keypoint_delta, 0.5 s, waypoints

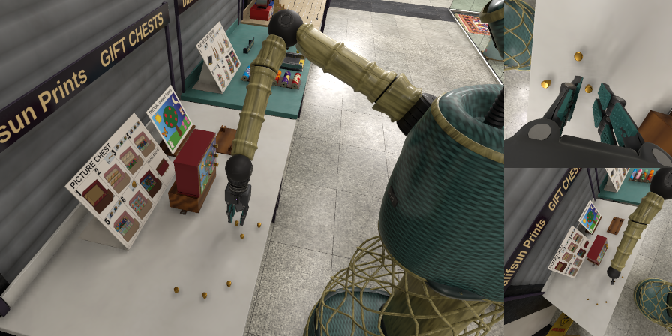R -3 935 796, 0 100 0, -97 0 23, 30. Base. Camera 987, 3 66 75, 100 -5 0

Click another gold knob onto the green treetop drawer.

R499516501494499502503499500 B500500500
